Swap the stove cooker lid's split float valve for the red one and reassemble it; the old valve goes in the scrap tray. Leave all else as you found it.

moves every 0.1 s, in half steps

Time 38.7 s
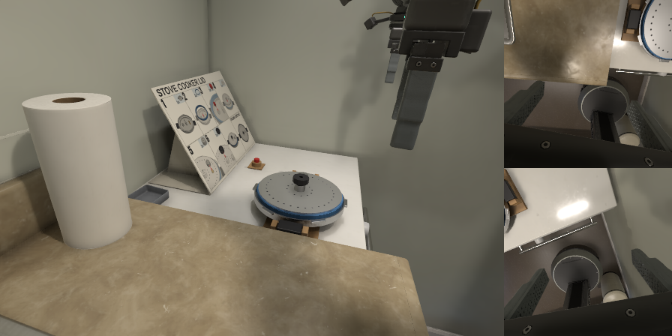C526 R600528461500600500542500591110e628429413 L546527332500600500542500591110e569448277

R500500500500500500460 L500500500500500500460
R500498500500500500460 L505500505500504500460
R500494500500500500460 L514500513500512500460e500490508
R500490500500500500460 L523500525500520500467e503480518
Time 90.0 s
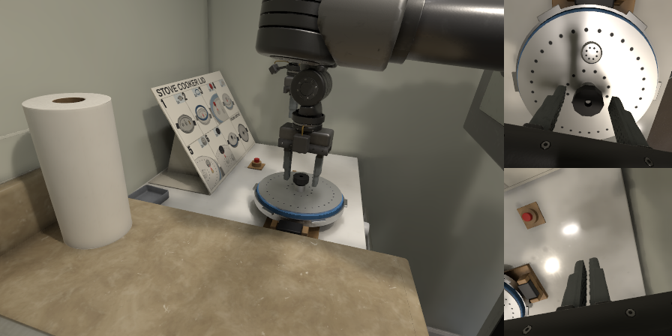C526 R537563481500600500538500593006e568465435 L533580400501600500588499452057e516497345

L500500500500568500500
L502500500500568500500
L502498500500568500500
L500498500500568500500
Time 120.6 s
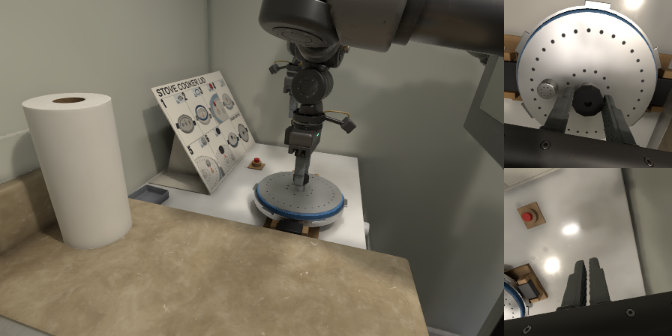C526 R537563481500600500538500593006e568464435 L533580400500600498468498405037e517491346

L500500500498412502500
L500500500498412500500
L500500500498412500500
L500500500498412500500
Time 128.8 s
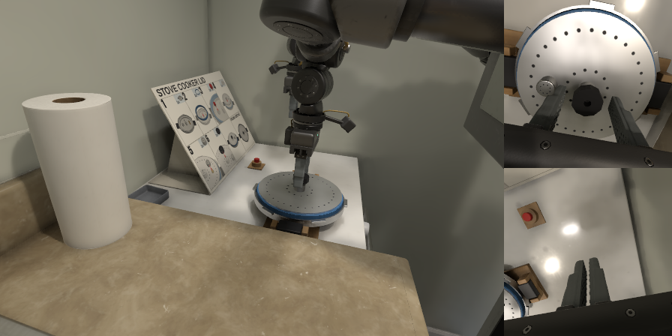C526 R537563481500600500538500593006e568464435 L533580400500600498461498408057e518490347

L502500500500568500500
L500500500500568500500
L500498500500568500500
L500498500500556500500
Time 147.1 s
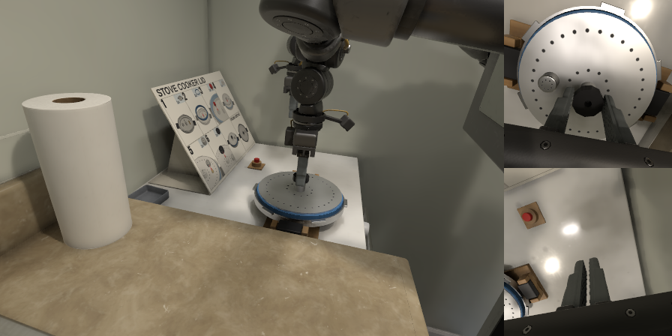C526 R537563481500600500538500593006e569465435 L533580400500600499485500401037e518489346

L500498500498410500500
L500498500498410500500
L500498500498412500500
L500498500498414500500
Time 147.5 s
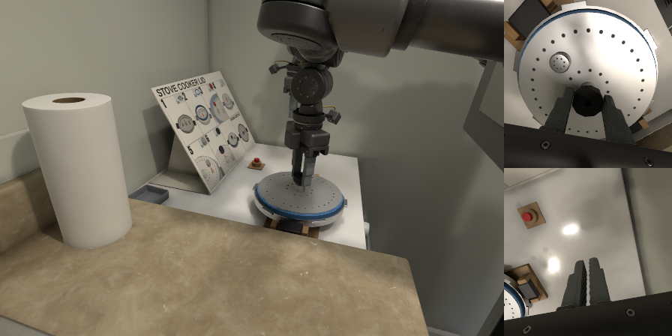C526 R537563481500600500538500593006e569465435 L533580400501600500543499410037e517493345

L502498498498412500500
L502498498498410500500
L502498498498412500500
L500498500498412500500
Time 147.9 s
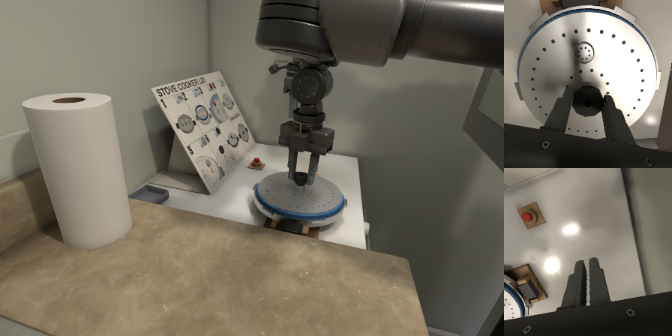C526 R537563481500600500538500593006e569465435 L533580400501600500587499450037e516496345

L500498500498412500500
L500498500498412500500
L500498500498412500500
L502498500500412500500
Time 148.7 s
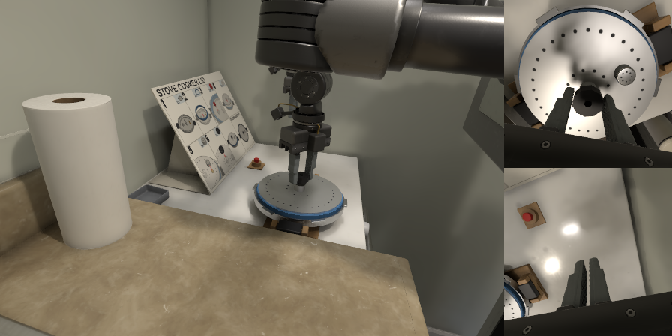C526 R537563481500600500538500593006e569465435 L533580400501600499583500556037e516500344

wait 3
L500500500500500500500
L500498500
Le500488502
Re500500500 L500496500
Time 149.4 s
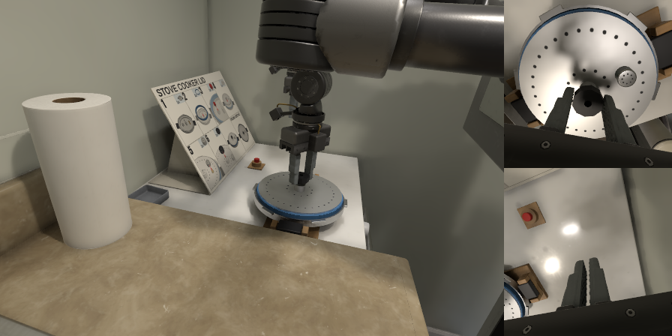C526 R537563481500600500538500593006e568464435 L533580400501600499581500558037e516499345

L500500500
hold
hold
hold
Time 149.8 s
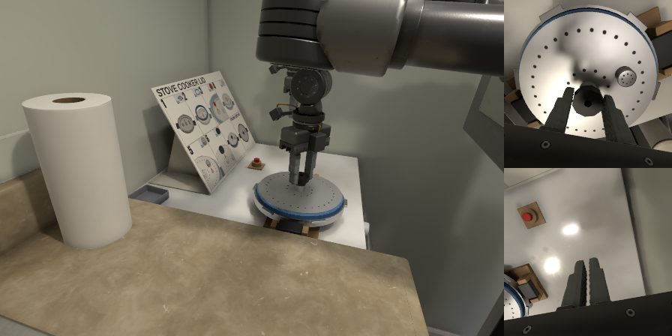C526 R537563481500600500538500593006e569465434 L533580400501600499581500558037e516499345

hold
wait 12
L500500500500500500520
hold
hold
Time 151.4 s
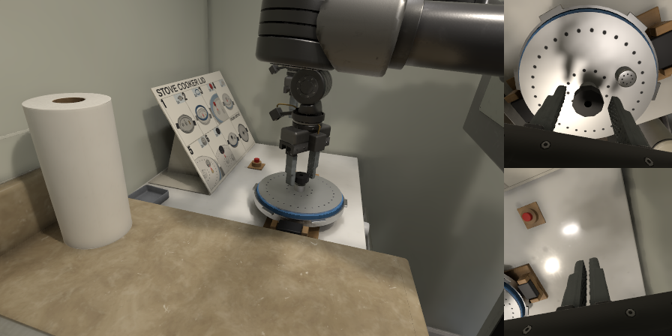C526 R537563481500600500538500593006e569465435 L533580400501600499581500558057e516499345

hold
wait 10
L500500500500500500493
hold
hold
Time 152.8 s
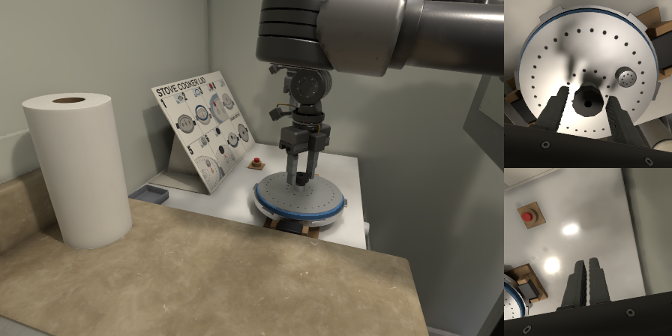C526 R537563481500600500538500593006e569465435 L533580400501600499581500558050e516499345

L502500500500500500493
hold
L500498500500500500493
hold
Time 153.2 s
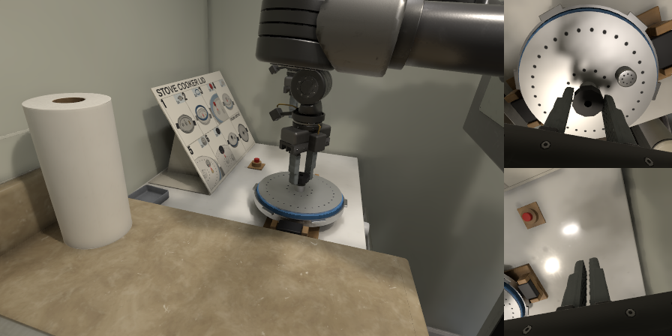C526 R537563481500600500538500593006e569465435 L533580400501600499581499558038e516499345

L500498500500500500493
hold
L500498500500500500493
L500498500500500500504
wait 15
L500500500500500500520
hold
hold
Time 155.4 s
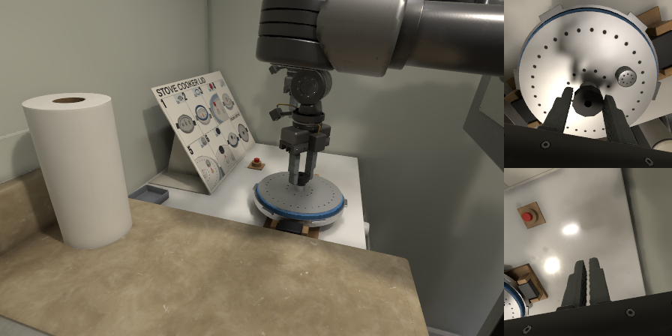C526 R537563481500600500538500593006e569465435 L533580400501600499581499558047e516499345

hold
hold
hold
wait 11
L500500500500514500500
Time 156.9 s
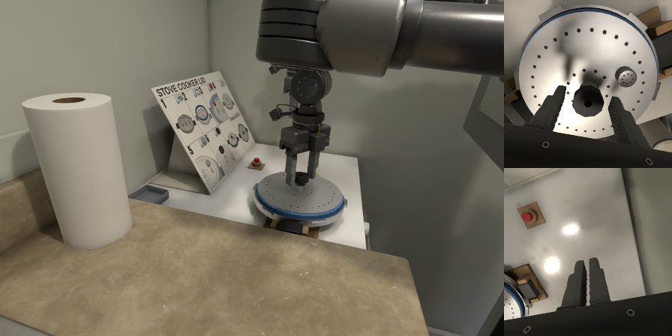C526 R537563481500600500538500593006e569465435 L533580400501600499582499558057e516499345

L500500500500538500500
L502498500500558500500
L502498500500568500500
L500500500502570500500
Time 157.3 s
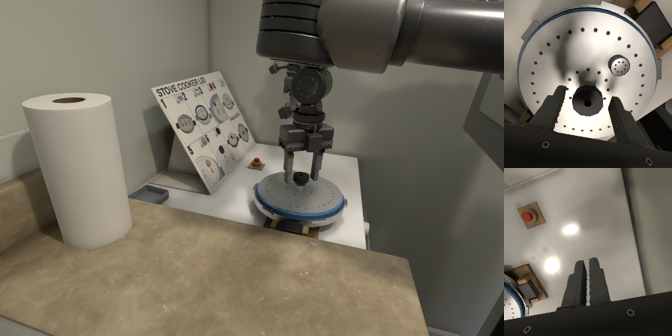C526 R537563481500600500538500593006e569465435 L533580400501600499597499523057e516498345

L500500500502570500500
L500500500500568500500
L500500500500568500500
L500500500500568500500
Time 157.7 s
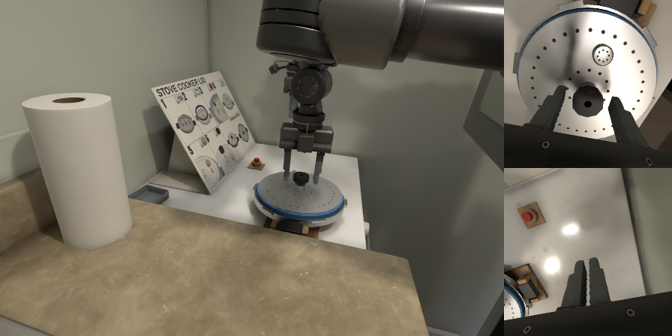C526 R537563481500600500538500593006e569465435 L533580400501600499597499477057e516497345

L500500500500568500500
L500500500500568500500
L500500500502568498500
L500498500502568498500
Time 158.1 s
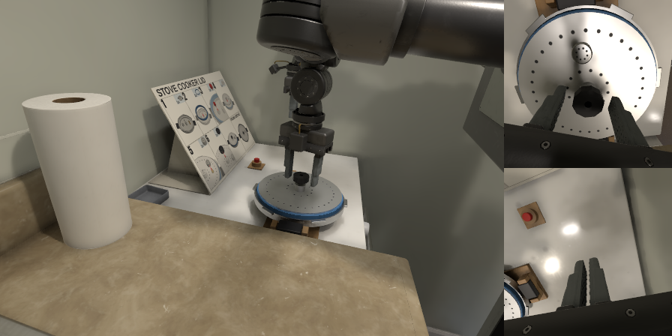C526 R537563481500600500538500593006e569465435 L533580400501600499576498435057e517495345

L500498500500568500500
L500500500500568500500
L502500500500568500500
L500500500502568500500
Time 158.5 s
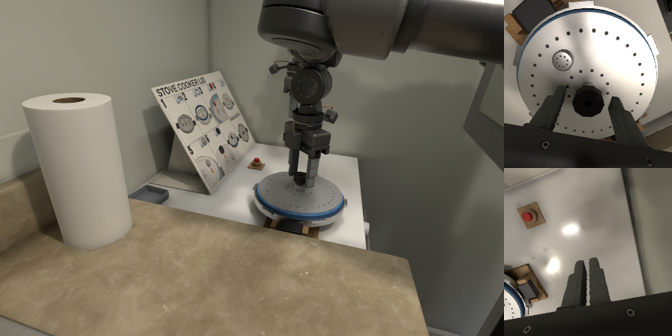C526 R537563481500600500538500593006e569465435 L533580400501600499539498408057e517494346

L500500500502568500500
L500500498502568500500
L500498498500568500500
L500498500500568500500
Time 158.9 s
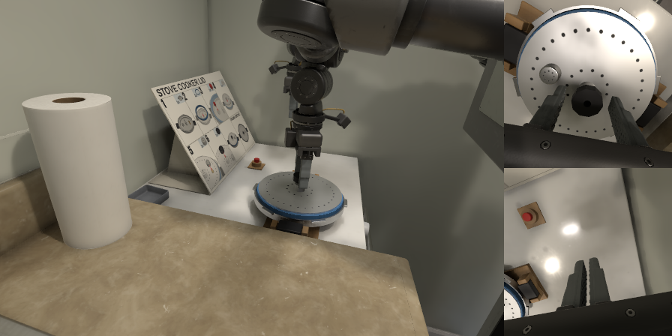C526 R537563481500600500538500593006e569465435 L533580400501600499494499400057e517492345

L500500502500568500500
L500500500502568500500
L500500498502568500500
L500500498500568500500
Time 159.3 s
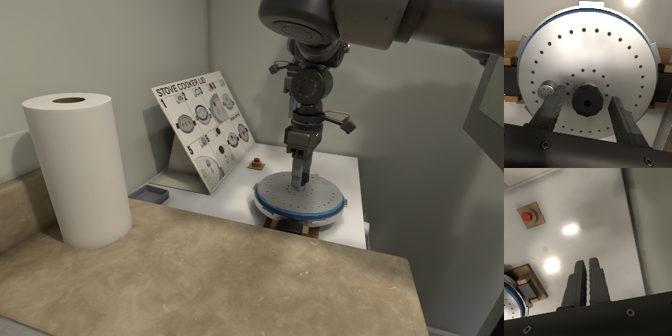C526 R537563481500600500538500593006e569465435 L533580400501600499449500414057e517490345

L502500500500568500500
L502498502500568500500
L500498502500554500500
L500500500500530498500
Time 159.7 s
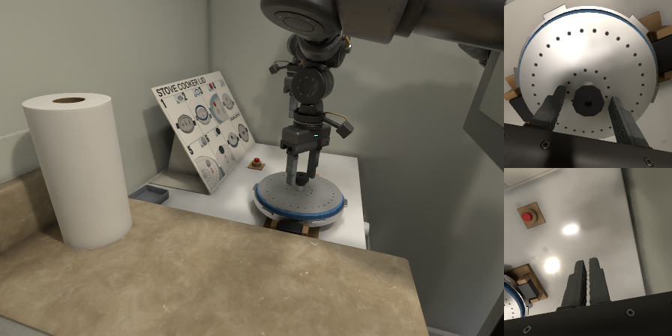C526 R537563481500600500538500593006e569465435 L533580400500600499420500441057e518488346

hold
hold
hold
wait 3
L500500500500500500493
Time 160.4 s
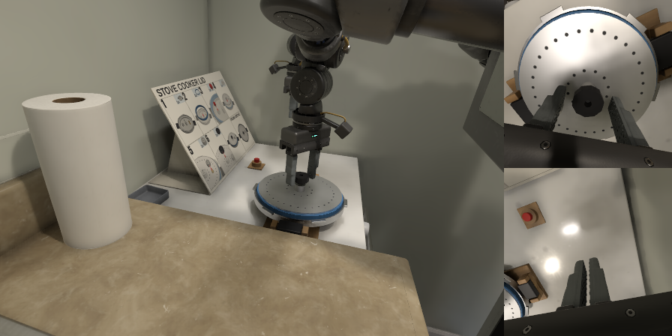C526 R537563481500600500538500593006e569465435 L533580400501600499419500442057e518488346

hold
hold
L500500500500500502493
hold
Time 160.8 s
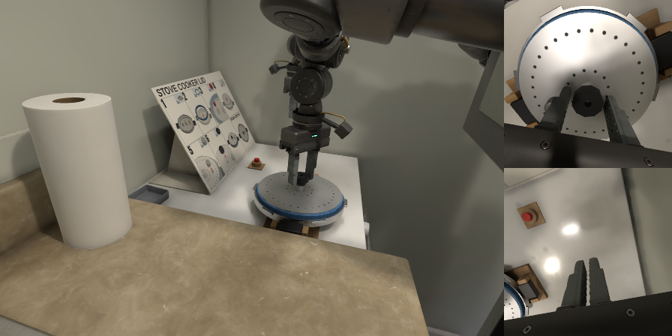C526 R537563481500600500538500593006e569465435 L533580400501600499419500442043e518488346

L500498500500500500493
hold
L500498500500500500493
hold
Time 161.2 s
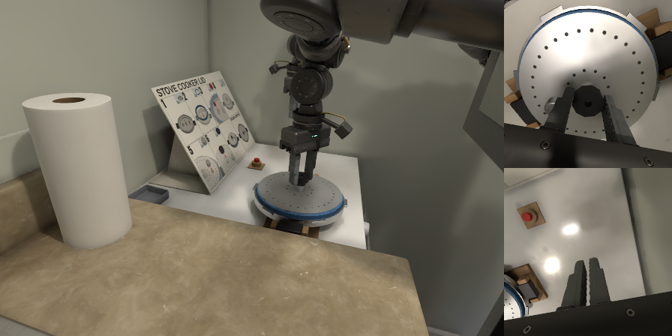C526 R537563481500600500538500593006e569465435 L533580400501600499419500442037e518488346

L500498500500500500493
L500498500500500500504
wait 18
L500498500500494500500
L500498500500480500500
L500498500500470500500
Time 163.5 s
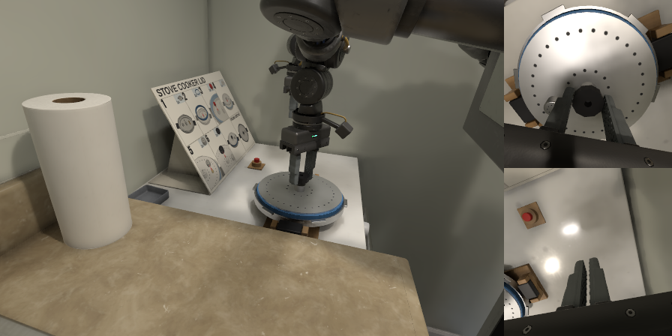C526 R537563481500600500538500593006e569465435 L533580400501600499422500438037e518488346

L500498500500466500500
L500498500500466500500
L500498500500466500500
L500498500500466500500
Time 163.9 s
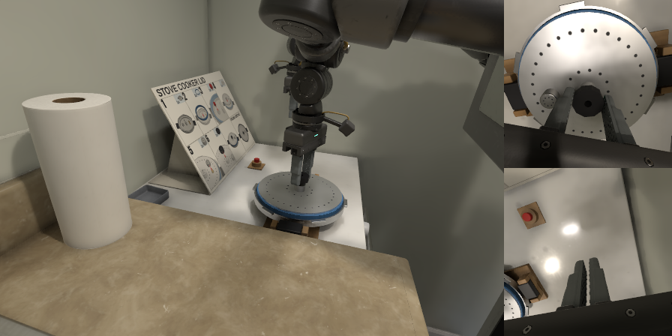C526 R537563481500600500538500593006e569465435 L533580400501600499438500421037e518490346

L500498500500466500500
L500498500500466500500
L500498500500466500500
L500498500500466500500
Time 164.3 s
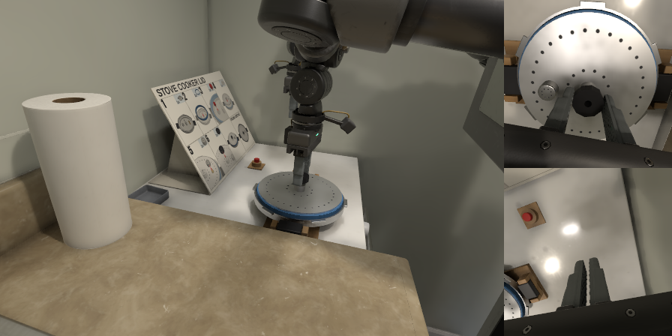C526 R537563481500600500538500593006e569465435 L533580400501600499458500409037e517491345

L500498500500466502500
L500498500498466502500
L500498500498466500500
L500498500498466500500
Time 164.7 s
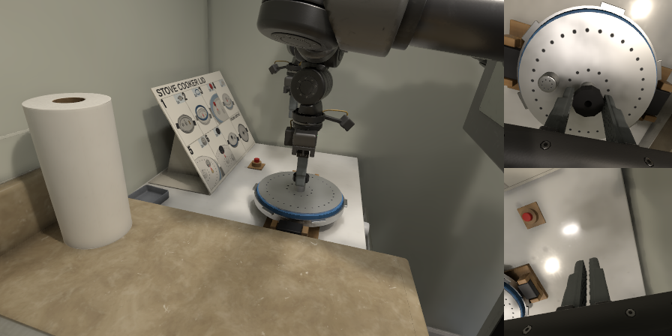C526 R537563481500600500538500593006e569465435 L533580400501600499480500402037e517493345

L500498500498466500500
L500498500498466500500
L500498500498466500500
L500498500498474500500
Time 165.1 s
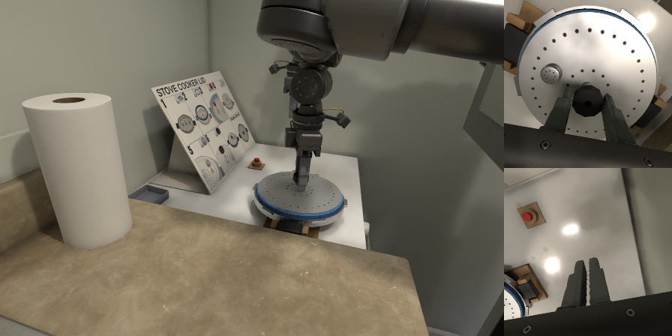C526 R537563481500600500538500593006e569465435 L533580400501600500503500400037e517494345

L500498500498486500500
hold
hold
L500498500498494500500
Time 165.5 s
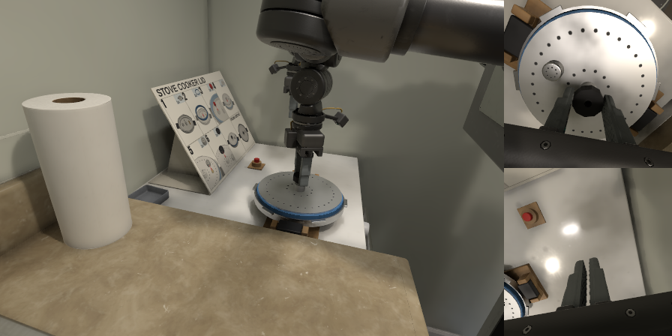C526 R537563481500600500538500593006e569465435 L533580400501600500509500400037e517494345

L502498500498468500500
L502498500498440500500
L502498500498424500500
L502498500498418500500
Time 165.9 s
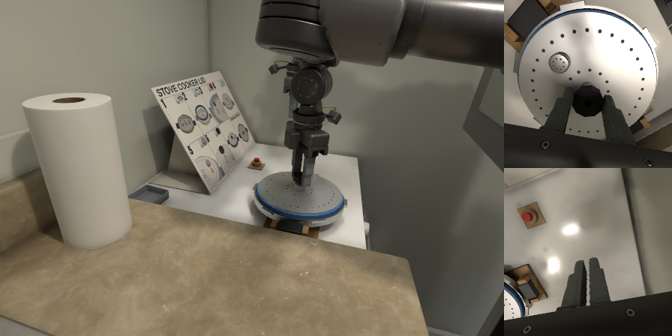C526 R537563481500600500538500593006e569465435 L533580400501600500541499409037e516496345

L502498500498416500500
L502500500498418500500
L500500500498420500500
L500500500500418500500
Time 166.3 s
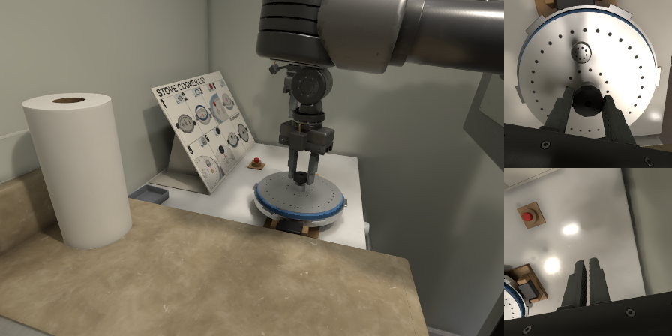C526 R537563481500600500538500593006e569465435 L533579400501600499583499445037e516499345

L502500498500418500500
L502500498500418500500
L500500500498418500500
L500500500498418500500
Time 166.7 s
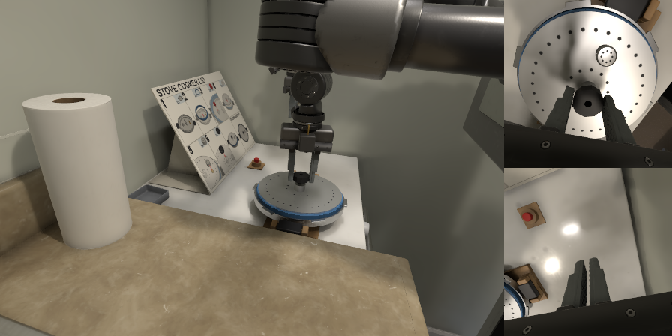C526 R537563481500600500538500593006e569465435 L533580400501600499600499497037e516500344

L500500500498418500500
L502498500500418500500
L502498500500422500500
L500500500500448500500
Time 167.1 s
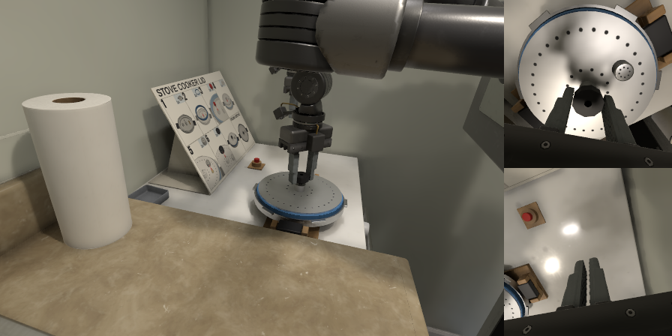C526 R537563481500600500538500593006e569465435 L533579400501600499587499550037e516500344

L500500500500478500500
hold
hold
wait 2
Le500490500
